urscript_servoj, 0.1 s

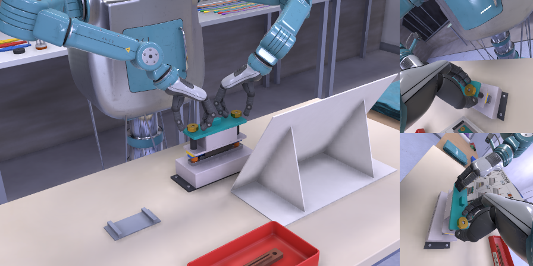R joints 107 38 -121 116 75 -30 22, 420 -71 161, 0 -1 -100, 44 90 -1, 39, tips 15 19 124, 24 74 125, 7 73 125. L joints 93 28 -103 86 127 -67 -81, 418 69 160, 0 1 -100, 61 80 1, 39, tips 15 -19 124, 24 -73 125, 6 -74 125. Torso joints 381. Base. Camera 1405 -694 713, -75 49 -44, 56 83 -3
servoj([1.8760, 0.6666, -2.1086, 2.0303, 1.3166, -0.5231, 0.3812]) # right
rq_move(151) # right
set_thumb([0.015, 0.019, 0.124]) # right
set_index([0.024, 0.074, 0.125]) # right
set_middle([0.007, 0.073, 0.125]) # right
servoj([1.6279, 0.4885, -1.7897, 1.5035, 2.2202, -1.1746, -1.4095]) # left
rq_move(151) # left
set_thumb([0.015, -0.019, 0.124]) # left
set_index([0.024, -0.073, 0.125]) # left
set_middle([0.006, -0.074, 0.125]) # left
set_torso([0.381])
set_base([0.000, 0.000, 0.0000])

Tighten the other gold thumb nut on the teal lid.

servoj([1.8557, 0.6570, -2.0911, 1.9283, 1.7465, -0.5102, -0.2345]) # right
rq_move(149) # right
servoj([1.6429, 0.5673, -1.8133, 1.6194, 2.1677, -1.0001, -1.1796]) # left
rq_move(150) # left
set_thumb([0.015, -0.020, 0.124]) # left
set_index([0.024, -0.074, 0.125]) # left
set_middle([0.006, -0.075, 0.125]) # left
